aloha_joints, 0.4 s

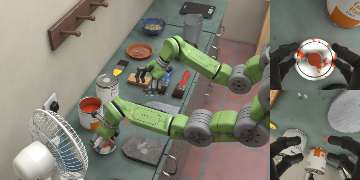R joints 1 3 19 91 163 103 5, 598 -144 108, 46 25 -85, -75 63 -22, 46, tips 19 -31 131, 18 30 130, -18 31 131, -18 -31 131. L joints -3 14 36 41 27 -81 103, 669 151 31, 36 -8 -93, -22 -98 0, 64, tips 18 40 147, 18 -40 147, -18 -49 147, -18 49 147. Torso joints 780. Camera 197 976 1133, 28 -70 -66, -93 -36 0
[-0.052, 0.236, 0.630, 0.708, 0.474, -1.416, 1.797, 0.51, 0.018, 0.040, 0.147, 0.018, -0.040, 0.147, -0.018, -0.049, 0.147, -0.018, 0.049, 0.147, 0.024, 0.053, 0.329, 1.597, 2.846, 1.800, 0.096, 0.36, 0.019, -0.031, 0.131, 0.018, 0.030, 0.130, -0.018, 0.031, 0.131, -0.018, -0.031, 0.131, 0.780]

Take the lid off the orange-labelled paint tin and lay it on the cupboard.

[-0.052, 0.243, 0.612, 0.701, 0.464, -1.387, 1.785, 0.51, 0.018, 0.040, 0.147, 0.018, -0.040, 0.147, -0.018, -0.002, 0.136, -0.018, 0.003, 0.136, 0.149, 0.093, 0.419, 1.481, 2.638, 2.150, -0.425, 0.36, 0.019, -0.031, 0.131, 0.018, 0.030, 0.130, -0.018, 0.031, 0.130, -0.018, -0.031, 0.130, 0.780]
